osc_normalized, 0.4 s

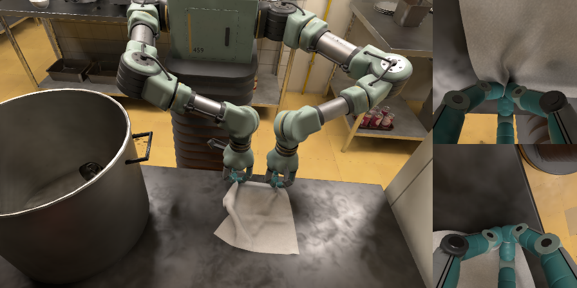R 420 116 19, 0 1 -100, -61 80 0, 0, tips 0 -8 146, 6 -2 145, -5 6 146. L 420 244 18, 0 1 -100, 53 -85 -1, 0, tips 0 7 147, 8 -5 146, -5 -2 146. Camera 960 82 693, -72 -4 -70, -9 100 3

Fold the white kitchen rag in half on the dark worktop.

[0.029, 0.000, 0.116, 0.010, 0.076, 0.055, 0.43, 0.000, 0.000, 0.000, 0.000, 0.000, 0.000, 0.000, 0.000, 0.000, 0.029, 0.000, 0.115, 0.003, 0.064, 0.001, 0.41, 0.000, 0.000, 0.000, 0.000, 0.000, 0.000, 0.000, 0.000, 0.000]
